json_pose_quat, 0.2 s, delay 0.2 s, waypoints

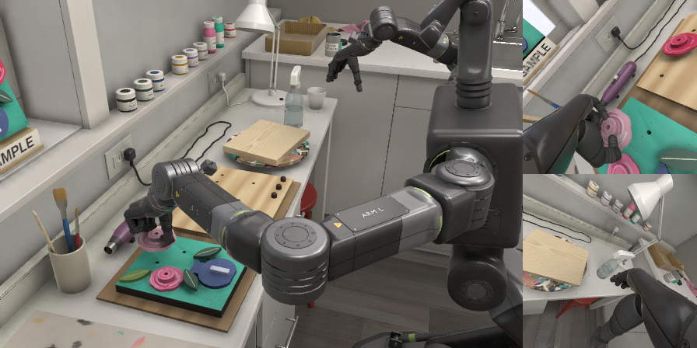R 389 -446 985, 0 1 -100, 88 -48 0, 96, tips 15 -12 123, 21 106 124, 4 106 125, -13 107 122, -28 104 102. L 631 281 847, 0 0 -100, -94 34 1, 17, tips 17 -24 107, 17 -68 108, 7 -44 63, -10 -42 56, -22 -41 51. Base. Camera 129 1005 1500, 30 -81 -50, -94 -34 1
{"right": {"position": [0.389, -0.446, 0.985], "rotation": [0.003, -0.859, -0.511, -0.001], "gripper": 0.096, "thumb": [0.015, -0.012, 0.123], "index": [0.021, 0.106, 0.124], "middle": [0.004, 0.106, 0.125], "ring": [-0.013, 0.107, 0.122], "little": [-0.028, 0.104, 0.102]}, "left": {"position": [0.631, 0.281, 0.847], "rotation": [0.001, 0.576, -0.817, -0.002], "gripper": 0.017, "thumb": [0.017, -0.024, 0.107], "index": [0.017, -0.068, 0.108], "middle": [0.007, -0.044, 0.063], "ring": [-0.010, -0.042, 0.056], "little": [-0.022, -0.041, 0.051]}, "base": [0.000, 0.000, 0.000]}

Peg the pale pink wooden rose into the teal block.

{"right": {"position": [0.390, -0.447, 0.984], "rotation": [0.002, -0.859, -0.512, 0.000]}, "left": {"position": [0.630, 0.293, 0.823], "rotation": [0.002, 0.555, -0.832, -0.003], "gripper": 0.002, "thumb": [0.018, -0.033, 0.104], "index": [0.019, -0.058, 0.104], "little": [-0.021, -0.041, 0.051]}}
